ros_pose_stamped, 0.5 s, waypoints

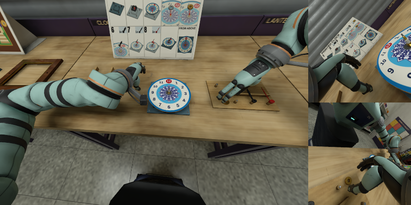R 497 -213 50, 0 0 -100, -47 88 0, 53, tips 13 8 104, 20 72 105, 6 75 105. L 561 101 39, 40 -5 -91, -91 13 -40, 60, tips 13 -3 104, 18 -75 105, 4 -75 105. Base. Camera 271 9 331, 54 8 -84, 10 -99 -4
right_pose: {position: {x: 0.4968, y: -0.2126, z: 0.0500}, orientation: {x: -0.242, y: 0.970, z: 0.001, w: 0.001}}
right_gripper: {position: 0.0525}
right_thumb: {thumb_x: 0.0126, thumb_y: 0.0082, thumb_z: 0.1044}
right_index: {index_x: 0.0203, index_y: 0.0722, index_z: 0.1054}
right_middle: {middle_x: 0.0056, middle_y: 0.0745, middle_z: 0.1053}
left_pose: {position: {x: 0.5612, y: 0.1012, z: 0.0394}, orientation: {x: -0.641, y: 0.739, z: -0.155, w: 0.137}}
left_gripper: {position: 0.0596}
left_thumb: {thumb_x: 0.0127, thumb_y: -0.0032, thumb_z: 0.1044}
left_index: {index_x: 0.0176, index_y: -0.0755, index_z: 0.1051}
left_middle: {middle_x: 0.0037, middle_y: -0.0753, middle_z: 0.1050}
base: {forward: 0.0000, left: 0.0000, turn_left: 0.000}

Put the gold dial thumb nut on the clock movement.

right_pose: {position: {x: 0.4954, y: -0.2160, z: 0.0341}, orientation: {x: -0.238, y: 0.971, z: -0.003, w: 0.000}}
right_gripper: {position: 0.0341}
right_thumb: {thumb_x: 0.0131, thumb_y: 0.0181, thumb_z: 0.1039}
right_index: {index_x: 0.0198, index_y: 0.0612, index_z: 0.1049}
right_middle: {middle_x: 0.0056, middle_y: 0.0646, middle_z: 0.1054}
left_gripper: {position: 0.0598}
left_thumb: {thumb_x: 0.0127, thumb_y: -0.0032, thumb_z: 0.1043}
left_index: {index_x: 0.0184, index_y: -0.0759, index_z: 0.1051}
left_middle: {middle_x: 0.0037, middle_y: -0.0744, middle_z: 0.1050}
